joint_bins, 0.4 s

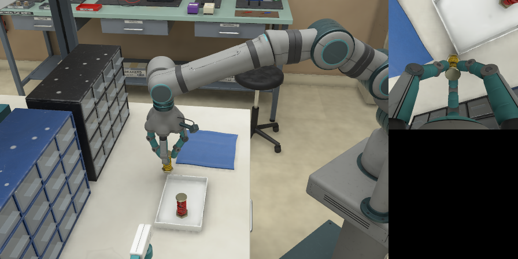R joints -56 36 13 59 0 71 -24, 461 524 85, 0 0 -100, 19 98 0, 21, tips 0 -20 179, 16 10 178, -20 12 179. Camera -307 1006 818, 65 -50 -57, -61 -79 -1

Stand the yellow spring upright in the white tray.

118 109 131 144 127 129 87 9 128 130 127 126 126 126 131 126 126
